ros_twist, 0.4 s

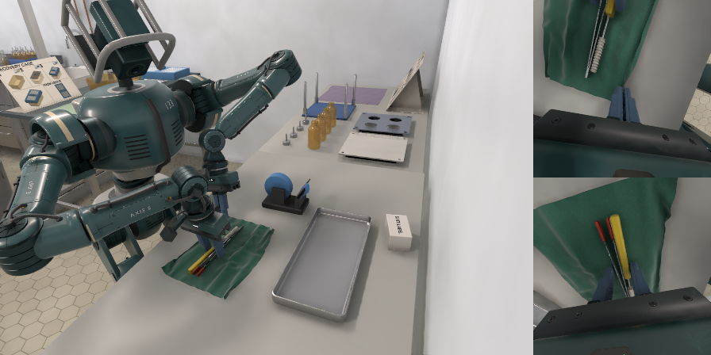R 404 -81 898, -3 19 -98, -99 -17 0, 29. L 319 34 898, 25 -19 -95, -95 -26 -19, 2. Base. Camera 933 -485 1440, -57 67 -48, 77 63 -5

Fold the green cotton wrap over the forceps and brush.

right_twist: {linear: {x: 0.000, y: -0.005, z: 0.018}, angular: {x: 0.00, y: 0.00, z: 0.00}}
right_gripper: {position: 0.038}
left_twist: {linear: {x: 0.000, y: 0.000, z: 0.000}, angular: {x: 0.00, y: 0.00, z: 0.00}}
left_gripper: {position: 0.004}
cmd_vel: {linear: {x: 0.000, y: 0.000}, angular: {z: 0.000}}
